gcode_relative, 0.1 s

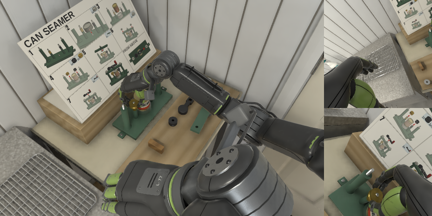R 598 -411 104, 2 1 -100, 99 14 2, 25, tips 16 27 124, 24 67 125, 6 69 124, -10 43 56, -22 42 51. L 357 -55 396, 0 0 -100, -100 0 0, 96, tips 15 12 123, 21 -106 124, 4 -106 125, -13 -107 122, -28 -104 102. Base. Camera 285 63 825, 24 -55 -80, -92 -39 -1

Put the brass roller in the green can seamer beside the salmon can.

T1 G91 G1 X0.5 Y0.2 Z0.5 A0.0 B0.0 C0.0 S11.8
T1 M100 (thumb) -0.5 -6.1 1.5
T1 M100 (index) 0.5 4.0 1.0
T1 M100 (middle) 0.0 2.0 0.5
